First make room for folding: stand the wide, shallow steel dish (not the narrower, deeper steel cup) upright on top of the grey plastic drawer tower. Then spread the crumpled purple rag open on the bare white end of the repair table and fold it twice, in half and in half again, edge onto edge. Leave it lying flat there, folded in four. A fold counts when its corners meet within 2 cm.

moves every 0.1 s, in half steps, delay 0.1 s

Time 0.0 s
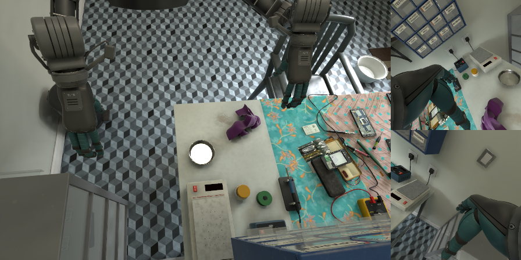C566 R445627301500600501510501400096t515488623i521606624m504606625r487607622e401644369 L573634342500600499490501599096t515512623i521394624m504394625r487393622e595643432

hold
B500505500
B500518500
B500534500
B500546500
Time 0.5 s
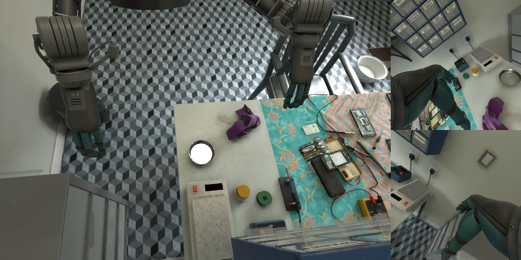C566 R449627301499600501509501400096t515488623i521606624m504606625r487607622e404644369 L576634343499600499490500600096t515512623i521394624m504394625r487393622e598643432

B500551500
B500549499
B500539499
B500524500
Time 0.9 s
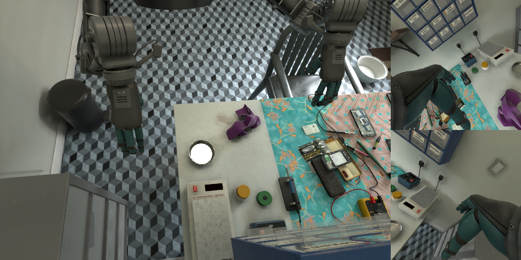C566 R472627303500600501509501400096t515488623i521606624m504606625r487607622e425644371 L599633345500600499490501600096t515512623i521394624m504394625r487393622e619643434

hold
hold
hold
hold
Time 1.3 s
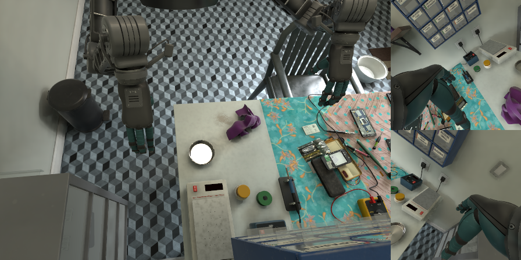C566 R475627303499600501509501400096t515488623i521606624m504606625r487607622e431644372 L602634345500600499490501600096t515512623i521394624m504394625r487393622e625643435

hold
hold
hold
hold
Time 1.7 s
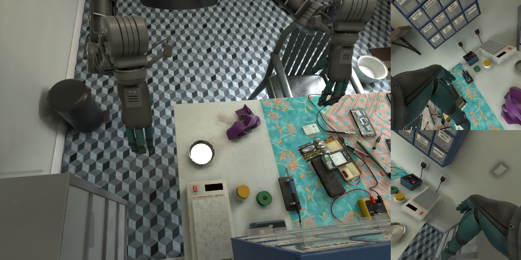C566 R475627303500600501509501400096t515488623i521606624m504606625r487607622e431644372 L602634345500600499490501600096t515512623i521394624m504394625r487393622e624643434

Rt500498499i500503498m500501499
Rt500491496i500511495m500507497r500504498
Rt500483491i500516491m500515491r500511493
Rt500480486i500521486m500516489r500515490
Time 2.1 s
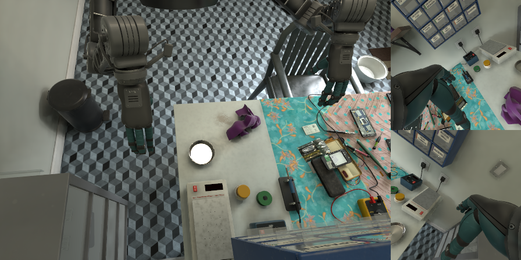C566 R475627304500600501509501400096t515482621i521611622m504611623r487609620e431644372 L602634345500600499490501600096t515512623i521394624m504394625r487393622e625643434

Rt498486489i500516488m500515488r500515489
Rt499493492i500510490m500510491
Rt500497496i500504495m500506495r500509493
hold
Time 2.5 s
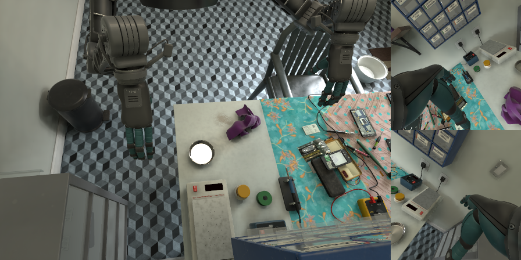C566 R475627303500600501509501400096t514465607i521629608m504629609r487626608e431644372 L602634345500600499490501600096t515512623i521394624m504394625r487393622e625643434

R502502500t501502502i500494504m500497503r500496503
R524526504t500504504i500493505m500495504r500495504e489508504 L494514509500506502500
R553558511t500504504i500494504m500495504r500495504e477510506 L488530520499512506500
R566578516t500503504i500496504m500495504r500496503e471508505 L483540527499516508500
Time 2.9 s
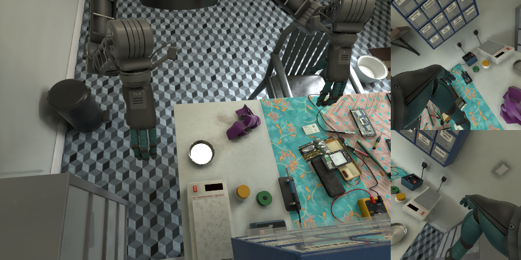C566 R479631304499600501510501400096t515467609i521624612m504626612r487625609e430644372 L601636346499600499493501600096t515512623i521394624m504394625r487393622e624644436

R570582516t500503503m500496504e475502502 L483540527497516508500
R569580512t500503503e482498501 L483540526497516508500
R569578512i500498501m500499500e500504502 L485540526497516506500
R567576514t500504502i500496502m500497501e508504501 L483540527499516506500
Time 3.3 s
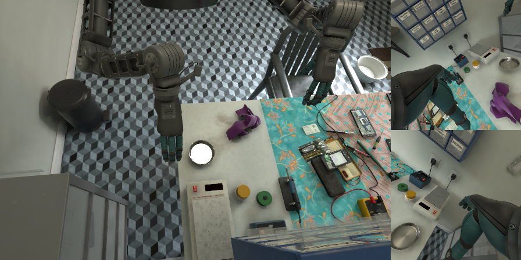C566 R494648307499600501509501400096t515471614i521621615m504622616r487622612e425645373 L598644352493600497505503600096t515512623i521394624m504394625r487393622e622651444

R563576513t500501500i500499500m500499500e513510504 L483540527499516508500
R555572510i500501499m500501500e521516508 L483540526499516508500
R553576511500496500500m500501500 L483542526499516508500
R551582511500484500500 L483540526497516508500
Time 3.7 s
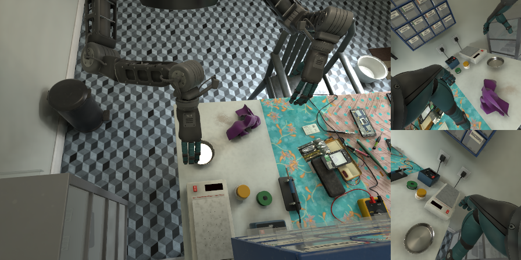C566 R507665310499600501510501400096t515473614i521620615m504621616r487622612e428647374 L594653358488599497517505598096t515512623i521394624m504394625r487393622e618659452

R549592511498474498500 L485540526497516506500
R539592509498470498500 L483540526499516506500
R531586507498468500500 L483540526499516508500
R518554503498478500500 L489526518499512506500
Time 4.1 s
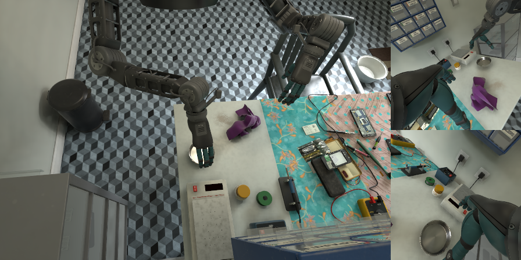C566 R517684312499600500529501404096t515473614i521620615m504621616r487622612e431654378 L590662364482598497528508596096t515512623i521394624m504394625r487393622e612666460

R506522501
L500500498
hold
L500500500
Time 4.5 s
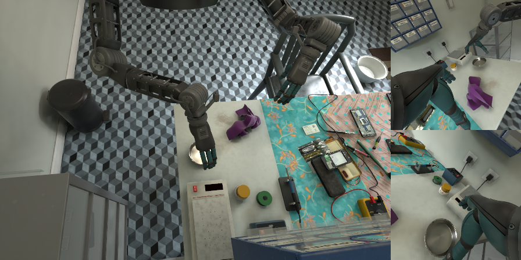C566 R518689313500600500535500406096t515473614i521620615m504621616r487622612e431656379 L589664365481598498532509594096t515512623i521394624m504394625r487393622e610668463

hold
hold
L498500500
hold
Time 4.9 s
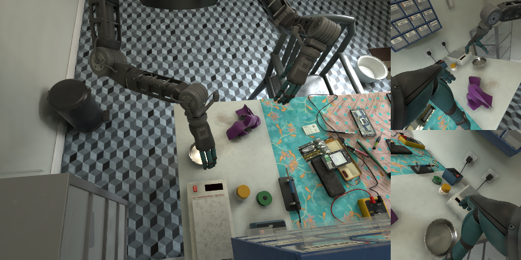C566 R518689313500600500535500406096t515473614i521620615m504621616r487622612e431656379 L589664365481598498532509594096t515512623i521394624m504394625r487393622e610668463

hold
hold
R500530500t500504503i500496503m500496503r500496503
R500562502i500498501m500499501r500496504
R499574504t501514506i500493503m500495501e496518513
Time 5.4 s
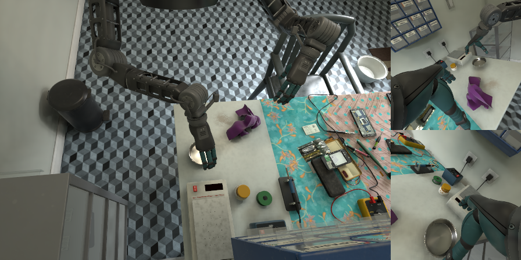C566 R518691312500600499535500406096t515473615i521620615m504620617r487621613e431657380 L589664365481598498532509594096t515512623i521394624m504394625r487393622e610668463

R499568504t500502501i500498501m500498501
R498560500t500507502i500496502m500496501r500499500
R500550500t500493497i500501500m500500501
R500528500t500501500
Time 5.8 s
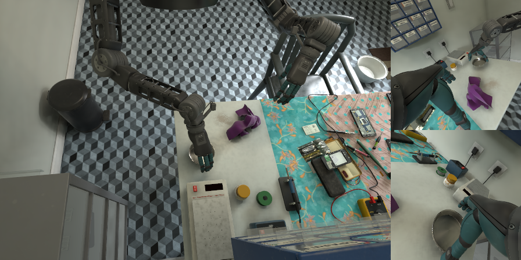C566 R518706313499600500535500406096t515481619i521615618m504616619r487617616e431661383 L589664365481598498532509594096t515512623i521394624m504394625r487393622e610668463

Rt500511503i500495502m500497501
Rt500499500i500501499m500501500
Rt500494498i500502500m500501500
Rt500491497
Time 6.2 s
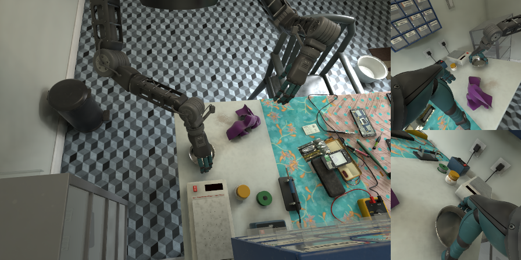C566 R518710313500600500535500406096t515486620i521612619m504615619r487617615e431662384 L589664365481598498532509594096t515512623i521394624m504394625r487393622e610668463

Rt500504503i500494505m500491506r500491506
Rt500511506i500488507m500488506r500488506
Ri500485506m500488504r500488505
Rt500503500i500493502m500499500r500493501
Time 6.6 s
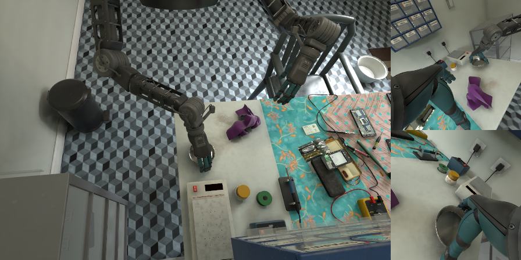C566 R518710313500600500535500406096t515483621i521610622m504609624r488610620e431662384 L589664365481598498532509594096t515512623i521394624m504394625r487393622e610668463

Rt501513503i500494502m500501500
Rt501524504i500490503m500497500
Rt501531504i499484504m500493501
Rt501527504i499481505m500494501
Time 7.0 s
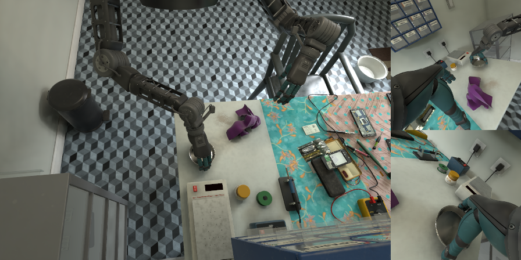C566 R518709313500600500535500406096t515489622i521607623m504605625r488602621e431662384 L589664365481598498532509594096t515512623i521394624m504394625r487393622e610668463

Ri499479505m500495501r500499500
Ri499477506
Rt501525503
Ri499478505m500498500
Ri499479505m500499500
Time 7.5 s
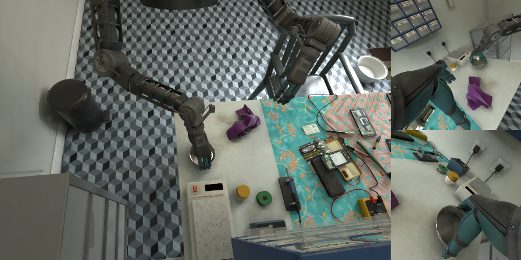C566 R518709313500600499535499406096t514490623i521608623m504599626r488602621e431662384 L589664365481598498532509594096t515512623i521394624m504394625r487393622e610668463

R498494500
R498464500
R498432498i498477505
R490420496
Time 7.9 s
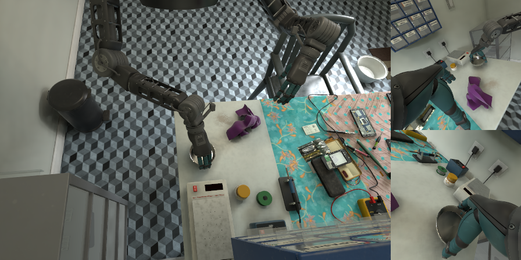C566 R518704313500600500535500406096t514491623i522608623m504601626r488602621e431661383 L589664365481598498532509594096t515512623i521394624m504394625r487393622e610668463

R477424492
R458432485e466474484
R441436478
R424436470
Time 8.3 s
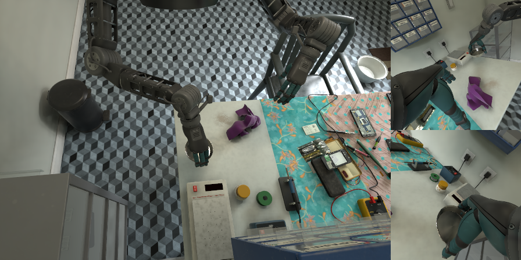C566 R511688311500600499535500406096t514491623i521608623m504601626r488602621e426656380 L589664365481598498532509594096t515512623i521394624m504394625r487393622e610668463

R418440469m501497501
R414440469
R414442469
R414444467
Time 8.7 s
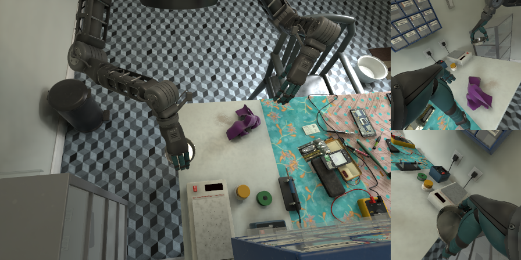C566 R493675304500600500535500406096t515491623i521608623m504601626r488602621e415652378 L589664365480598498532509594096t515512623i521394624m504394625r487393622e610668463

R412448466
R410456466
R409462466500502500500e451472504
R407468465500510500500t502525503
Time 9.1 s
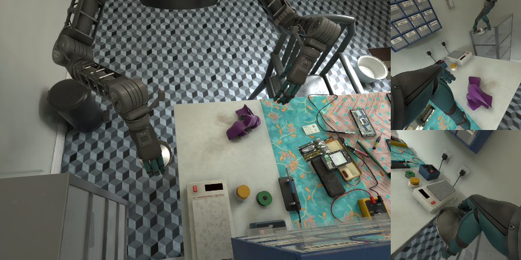C566 R474665297500600500535500406096t515491623i521608623m504601626r488602621e405646378 L589664365480598498532509594096t515512623i521394624m504394625r487393622e610668463

R405476465500516500500 L500500500
R403484465500516500500
R401490462500518500500
R399494462500518500500
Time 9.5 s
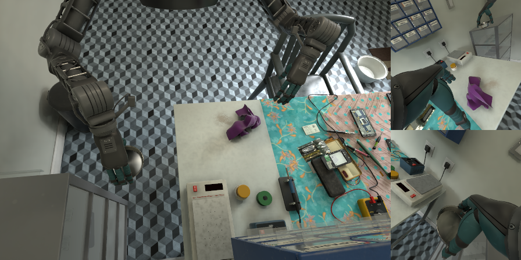C566 R453660289500600500525500403096t515491623i521608623m504601626r488602621e396642380 L589664365481598498532509594096t515512623i521394624m504394625r487393622e610668463

R399498462500518500500
R399498462500518500500
R399500462500518500500
R399500462500518500500
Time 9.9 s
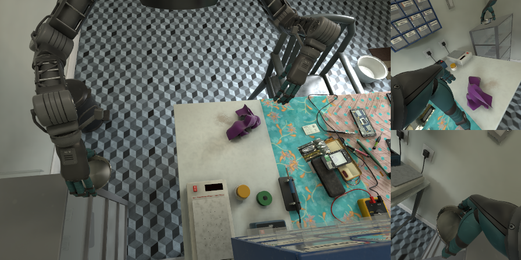C566 R431660281500600500511500401096t515491623i521608623m504601626r488602621e391639382 L589664365481598498532509594096t515512623i521394624m504394625r487393622e610668463

R397500464500520502500
R397498462498520502500
R399498462498518500500e495476493
R403500463500518500500e500468488
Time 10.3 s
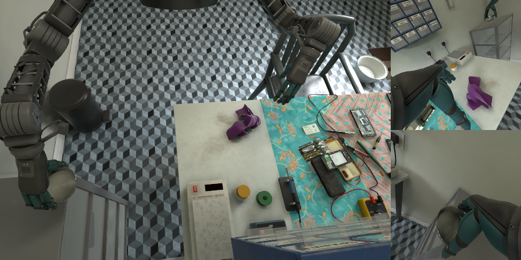C566 R409660272500600500497500400096t515491623i521608623m504601626r488602621e389636381 L589664365481598498532509594096t515512623i521394624m504394625r487393622e610668463

R407504465500518502500
R422512470500516502500
R443524478498512500500
R466540486t501524503i498476505
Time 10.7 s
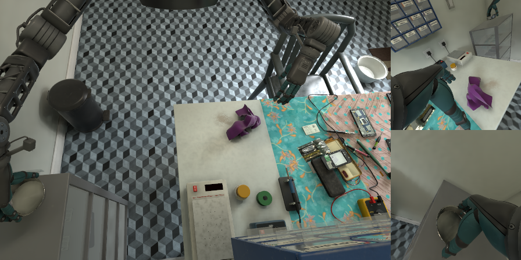C566 R390662265500600501485501401096t515491623i521608623m504601626r488602621e390630378 L589664365481598498532509594096t515512623i521394624m504394625r487393622e610668463

R483550495
R494552499
R500544498
R500534498
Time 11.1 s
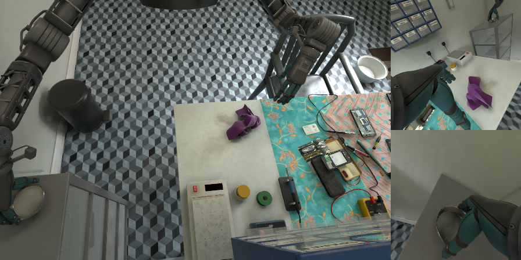C566 R386672264500600500483500401096t515490623i521607623m504600626r488602621e391631378 L589664365481598498532509594096t515512623i521394624m504394625r487393622e610668463

R500520500
hold
R500502500
hold
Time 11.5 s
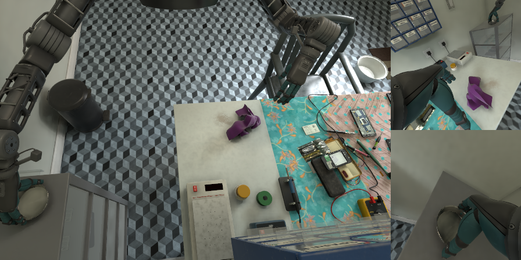C566 R387676264500600500483500401096t515490623i521607623m504600626r488602621e392633378 L589664365481598498532509594096t515512623i521394624m504394625r487393622e610668463

hold
R500500500t500515503i499486504m500498500
Rt500502501i500498501m500499500
Rt500498500i500501499m500502500r500502500
Rt500498500i500504498m500504500r500504500
Rt500495498i500507495m500509497r500510497
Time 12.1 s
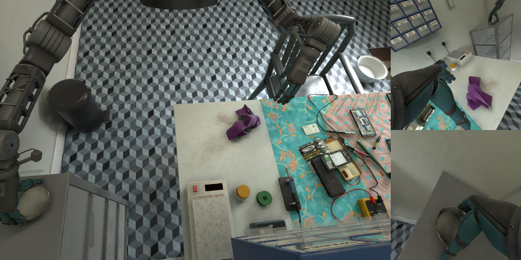C566 R387676264500600500483500401096t515487623i521609623m504601626r488602621e392633378 L589664365481598498532509594096t515512623i521394624m504394625r487393622e610668463

Rt501487493i500516487m500514493r500515493
Rt499486491i500510491m500513493r500511494
Rt497493495i500503498r500507496
Rt500500499i500497504m500503498r500502499
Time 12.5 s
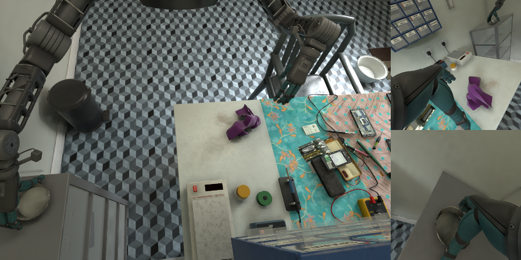C566 R387676264500600500483500401096t515474616i521621613m504615620r488617616e392633378 L589664365481598498532509594096t515512623i521394624m504394625r487393622e610668463

Rt499502500
Rt502502500
hold
hold
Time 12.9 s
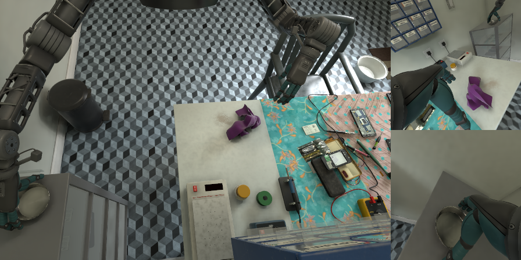C566 R387676264500600500483500401096t515476616i521618617m504618618r487619615e392633378 L589664365481598498532509594096t515512623i521394624m504394625r487393622e610668463

hold
R500466500
R500434502
R505426505
R516438513
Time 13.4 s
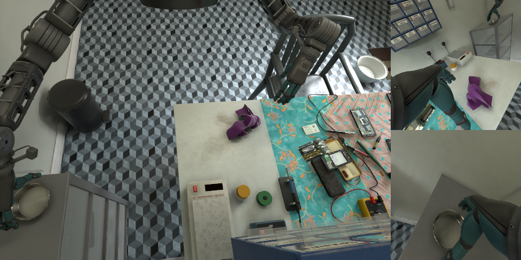C566 R387669264500600500483500401096t515476616i521618617m504618618r487619615e391631378 L589664365481598498532509594096t515512623i521394624m504394625r487393622e610668463

R537456531
R557474548
R574490562e463526536
R581498569
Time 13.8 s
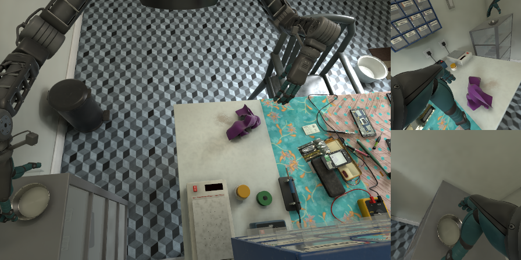C566 R394659270500600499483499401096t515476616i521618617m504618618r487619615e386633382 L589664365481598498532509594096t515512623i521394624m504394625r487393622e610668463

R585502572
R587502572
R587502570
R587502570
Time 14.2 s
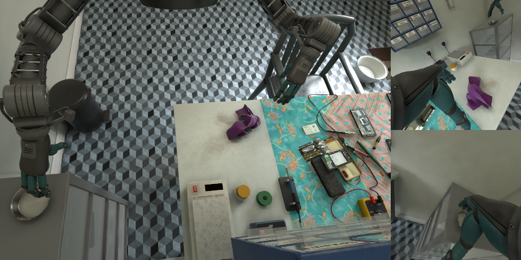C566 R412658286499600499483499401096t515476616i521618617m504618618r487619615e380638389 L589664365480598498532509594096t515512623i521394624m504394625r487393622e610668463

R587502572
R585502572
R587504570e508512499
R588504568
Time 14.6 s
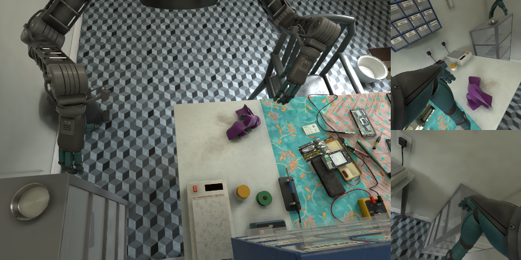C566 R430658301500600499483499401096t515476616i521618617m504618618r487619615e380642392 L589664365481598498532509594096t515512623i521394624m504394625r487393622e610668463

R588506566
R588510564502498498500
R589514560503488494500
R587518558500480490500
